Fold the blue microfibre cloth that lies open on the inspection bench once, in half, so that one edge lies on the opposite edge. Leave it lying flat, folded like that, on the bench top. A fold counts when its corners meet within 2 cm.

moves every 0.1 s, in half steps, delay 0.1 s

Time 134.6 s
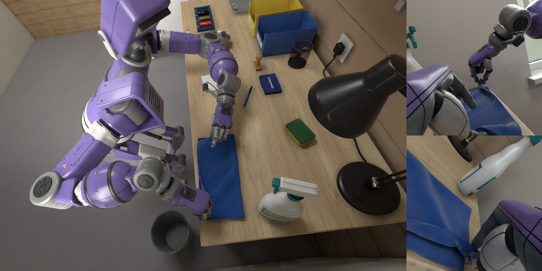C559 R484662275511593466596481479000t515540623i516555625m507545563r490543556e382632288 L493658338465579450488550586023t515479624i515427625m507457574r490460566e493642454

L501504506t500496500i500505500e502490504
L501504506504500501500t500496500i500505500e503486505
L499502504504500501500i500505500
L498504506507500501500t500496500i500505500
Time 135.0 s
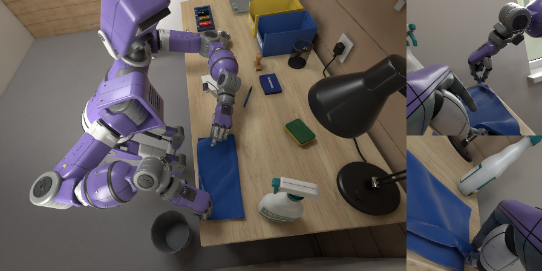C559 R484662275511593466596481479000t515540623i516555625m507545563r490543556e382632288 L493659339464580451488548587015t515475624i515432625m507457574r490460566e493640455

L498504506t500494500i500505500
L501504506504500501500t500496500i500505500
L501504506504500501500t500496500i501505500
L501502506t500496500i501505500
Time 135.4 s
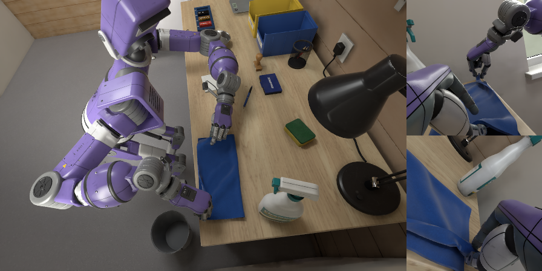C559 R484662275511593466596481479000t515540623i516555625m507545563r490543556e382632288 L493660340464581454488545588008t515470624i515438626m507457574r490460566e494639456

L499502504i501505500
Lt499496500i500505500
Lt499496500i500505500
Lt500496500i501505500
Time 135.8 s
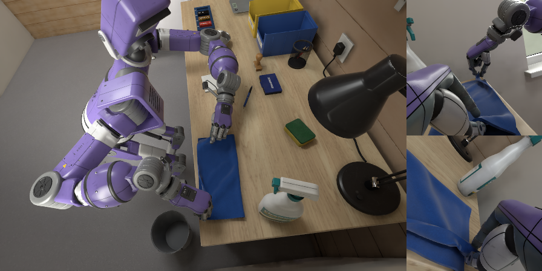C559 R484662275511593466596481479000t515540623i516555625m507545563r490543556e382632288 L493660341464581455488544589000t515466624i516444626m507457574r490460566e494639456

Lt500495500i501506499
Lt500495500i501506499
Lt500494500i500506499
Lt500493499i501507498
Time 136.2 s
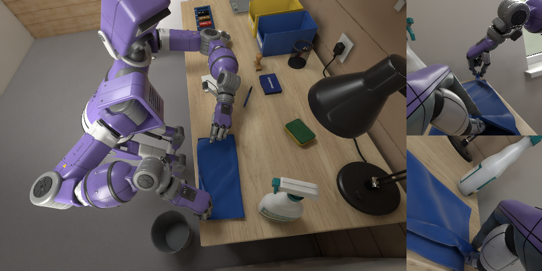C559 R484662275511593466596481479000t515540623i516555625m507545563r490543556e382632288 L493660341464581455488544589000t515463625i516446626m507457574r490460566e494639456

Li501505498
Lt501490497i502510497m500500499r500500499
Lt501486495i502515495m500500497r500500497
Lt501485494i502517494
Lm500500497r500500497
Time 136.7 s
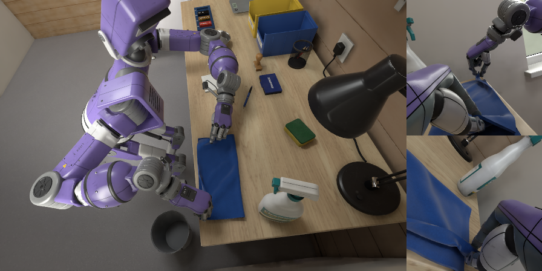C559 R484662275511593466596481479000t515540623i516555625m507545563r490543556e382632288 L493660341464581455488544589000t515462626i516446626m507457573r490460565e494639456

Lm500500497r500500497
Lm500500497
Lm500500497r500500497
Lm500500497r500499497
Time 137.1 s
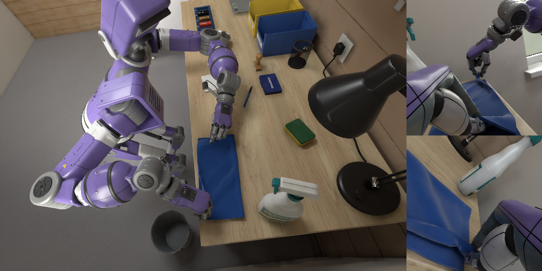C559 R484662275511593466596481479000t515540623i516555625m507545563r490543556e382632288 L493660341464581455488544589000t515463625i516448626m507456569r490460561e494639456

Lm500500497
Lm500500497r500499498
Lr500499498
Lm500499498
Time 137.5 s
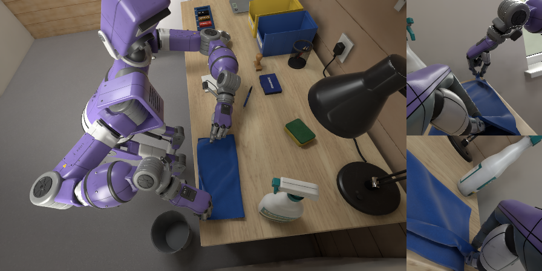C559 R484662275511593466596481479000t515540623i516555625m507545563r490543556e382632288 L493660341464581455488544589000t515463625i516448626m507456565r490459558e494639456

Lr500499499
Lm500499499r500499499
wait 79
L499504504503500500500
L498508509504500501500
L499514512504500501500
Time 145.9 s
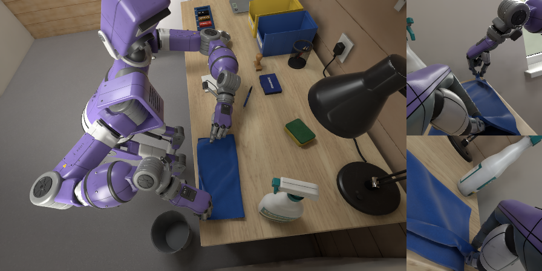C559 R484662275511593466596481479000t515540623i516555625m507545563r490543556e382632288 L493660341464582455488544589000t515463625i516448626m507455563r490457556e494638456

L499516512504500501500
L499516514
L499512514
L499510512
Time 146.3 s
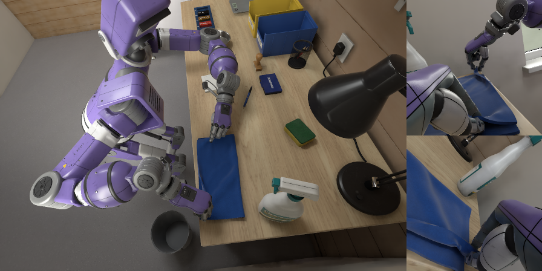C559 R484662275511593466596481479000t515540623i516555625m507545563r490543556e382632288 L492663344463583457487541590000t515463625i516448626m507455563r490457556e493639458

L499506507
L499502504
hold
hold
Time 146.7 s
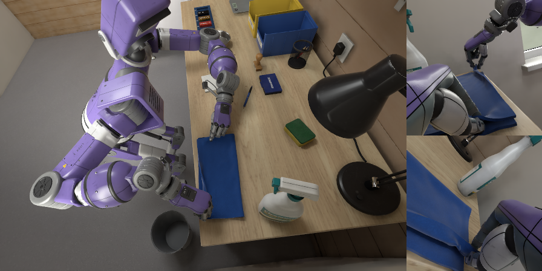C559 R484662275511593466596481479000t515540623i516555625m507545563r490543556e382632288 L492665346463583457487541590000t515463625i516448626m507455563r490457556e493640460

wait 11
L501500498t501485495i502513495r500500501
L501498496t501489497i501508497m500501504r500501504
L501496496503500500500t501500499i500496500m500501509r500501505
L501496498504500501500t501499499i500498499m499500508r500503507
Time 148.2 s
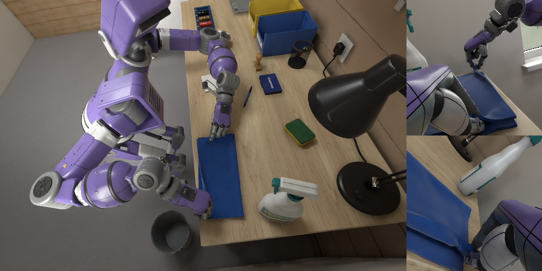C559 R484662275511593466596481479000t515540623i516555625m507545563r490543556e382632288 L492664345463583458487541590000t514463625i516446626m507456565r490458558e493640460

L500496503509500502500t500505499i499493499m499500506r500502507
L501494508514500501500t501512499i499487498m500500504r500501505
L501484511522500502500t500513500i498485499m500500502
L503472512529500502500t500508500i499492500m500500501e512426481
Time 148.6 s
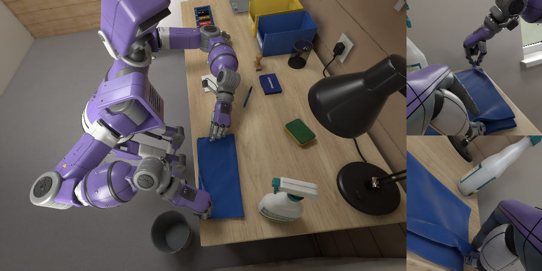C559 R484662275511593466596481479000t515540623i516555625m507545563r490543556e382632288 L492663346462585464487533593008t515470624i516437624m506456574r490460565e494636459

L507458511535500504500t500502500i500498501
L511444509535500504500t500499500i500502501
L515436504528500504500
L516434502519500502500
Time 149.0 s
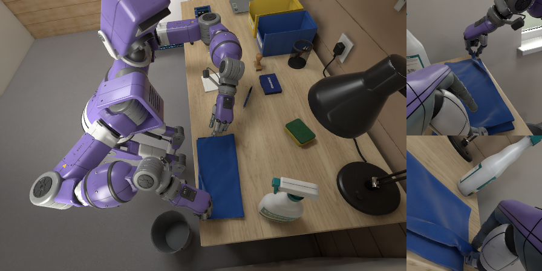C559 R484662275511593466596481479000t515540623i516555625m507545563r490543556e382632288 L494654349460590484486511598015t515474624i515432625m506456574r490460566e496621454

L510458503
hold
hold
L500500500
hold
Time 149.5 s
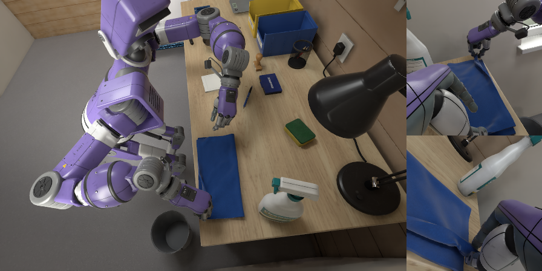C559 R484662275511593466596481479000t515540623i516555625m507545563r490543556e382632288 L496647350459591489486505599014t515474624i515432625m506456574r490460566e496614450

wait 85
R497504498500500503500
R494506498i506471484
R493506499501500506500t503521491i504478490m500500502r500499502
R492504501501500508500t501506498i501493497m500499504r500498506
R492500501503500510500t500490501i499509500m499499509r500499507
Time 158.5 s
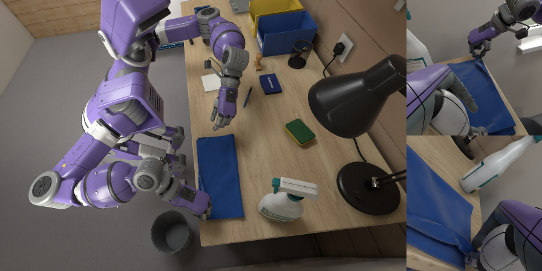C559 R483663275508594466597484479000t515540623i517555625m507545564r490542557e382632289 L496647350459591489486505599014t515474624i515432625m506456574r490460566e496614450

R492496501503500510500t500494501i499504500m499499506r500499506
R494488501503500510500t500488501i499510501r500499505
R494480501503500510500t500494501i499505501m500500502
R500468500501500508500t500491500i499508500m500500502
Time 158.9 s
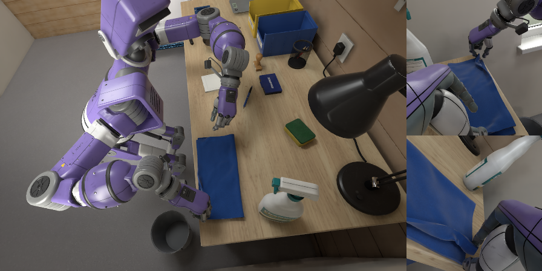C559 R481661276502595468597491479007t515531624i516563625m506544571r490540565e383629287 L496647350459591489486505599014t515474624i515432625m506456574r490460566e496614450

R506458499501500506500t500491500i500509500m500500502
R514450498t500492500i500508500m500500502e528480481
R518448496e533482480
R514464498e524488486
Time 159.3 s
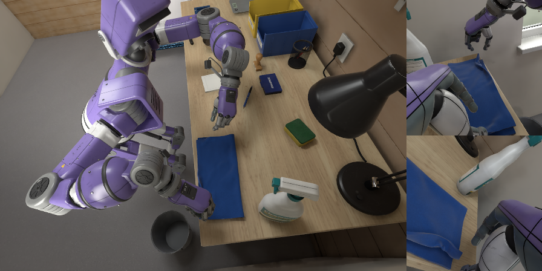C559 R483652275499595469598494479022t515521624i515572625m506544573r490540566e387626284 L496647350459591489486505599014t515474624i515432625m506456574r490460566e496614450

Rm500500501e509496495
hold
hold
R508506509502514504500t500498500i500503500e527500485
R517512521503526505500t500492500i500508500e554504474
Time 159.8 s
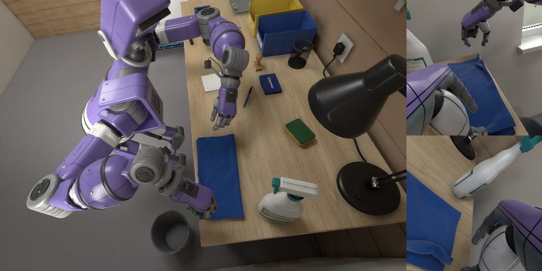C559 R484649275499595469598494479023t515520625i515573625m506544574r490540566e390624282 L496647350459591489486505599014t515474624i515432625m506456574r490460566e496614450

R525514527502534504500t500487500i500513500e572508467
R525514527502534504500t500483500i500516500e578506469
R523514526502534504500t500487500i500512500e579498474
R521514525502534504500i500507500
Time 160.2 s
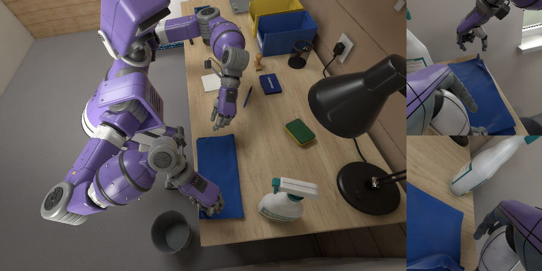C559 R488652280489595472591498459042t515508625i515586626m506544574r490540566e403626277 L496647350459591489486505599014t515474624i515432625m506456574r490460566e496614450

R522514527503534505500
R522514527503534505500
R521514525503534505500
R520516523501532506500
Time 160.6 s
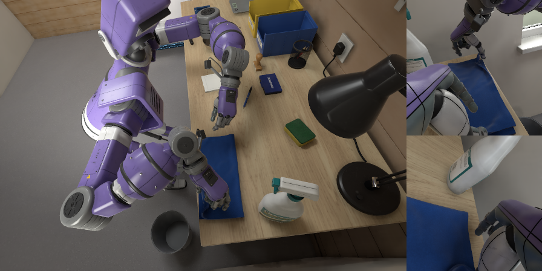C559 R492655285480595478579502438053t515500625i515593626m506544574r490540566e418623273 L496647350459591489486505599014t515474624i515432625m506456574r490460566e496614450

R513526516502520504500
R505532507
R500534500
R498530499
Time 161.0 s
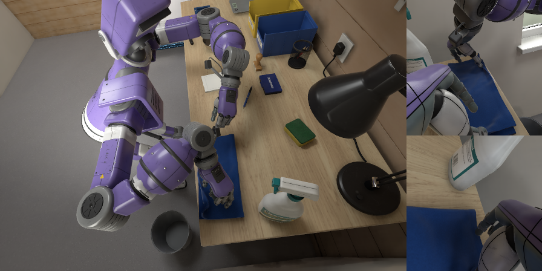C559 R494659289475595482569504427053t515500625i515593626m506544574r490540566e428622273 L496647350459591489486505599014t515474624i515432625m506456574r490460566e496614450

R500526500500498500500
R500520500500496500500t500502500i500498500
R500510497500490500500t500504500i500496500
R498504493500484500500t501516501i501485501m500500498r500500498
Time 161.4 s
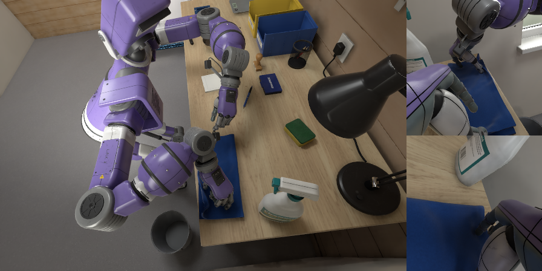C559 R494665289475595481569504428053t515501625i515593626m506544574r490540566e427622273 L496647350459591489486505599014t515474624i515432625m506456574r490460566e496614450

R497502490500480500500t501529498i502471498m500500497r500500497
R499502489500478500500t502535495i503464495m500500497
R500502490502478501500t502534490i504466490m500500497r500500497
R500502490502476501500t502523492i503478492
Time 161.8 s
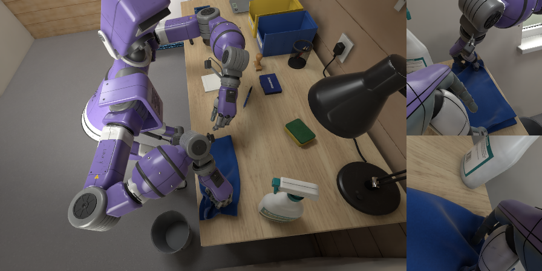C559 R494665287478595478578504438013t516527624i516566624m506544572r490540564e421623273 L496647350459591489486506599014t515474624i515432625m506456574r490460566e496614450

R500500490502476501500t500505498i500496498m500500499r500500499
R500500490500478500500t499488503i498513504m500500502r500500502e472518506 Le500502500
R501500493500486500500t498476504i497524505r500500504 Le500492497
Rt498474504i498526504m500500502r500500504
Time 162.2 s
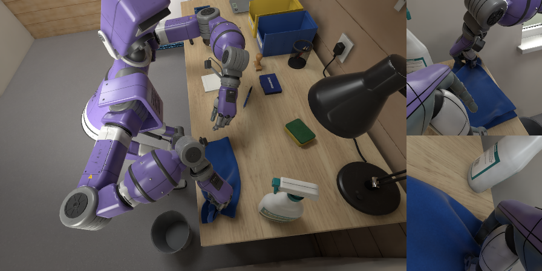C559 R494665285480595475587505451000t517536621i517558622m506544570r490540562e416624274 L496647350459591489486506599014t515474624i515432625m506456574r490460566e496614450

R500500500500498500500t499478501i499521501m500500502
Rt500486499i500514499m500500502
Rt500491499i500510499m500500502
Rt500501500
